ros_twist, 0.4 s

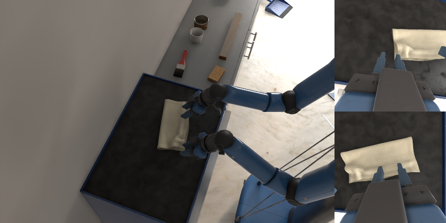R 653 -47 1028, 55 8 -83, 19 -98 3, 40. L 592 139 1031, 63 2 -77, 3 -100 0, 28. Camera 456 708 2212, 19 -51 -84, -94 -35 0

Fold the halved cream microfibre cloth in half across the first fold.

right_twist: {linear: {x: -0.005, y: 0.225, z: -0.005}, angular: {x: -0.15, y: 0.31, z: -0.01}}
right_gripper: {position: 0.040}
left_twist: {linear: {x: -0.065, y: 0.196, z: 0.033}, angular: {x: 0.01, y: 0.04, z: -0.51}}
left_gripper: {position: 0.028}
